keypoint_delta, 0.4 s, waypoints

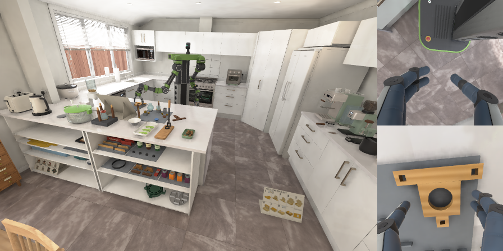R -696 717 2205, 0 100 0, 95 0 -30, 118, tips 0 -68 146, 12 68 146, -12 67 147. L 178 913 2742, 0 100 0, -58 0 82, 40, tips 0 29 145, 12 -28 146, -12 -28 146. Base. Camera 1675, 2 44 90, 100 -4 0

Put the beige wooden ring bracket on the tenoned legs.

R501527500505499498496500501t500500500i500500500m500500500 L500500500498500504503500496t500500500i500501500m500501500 B500500500
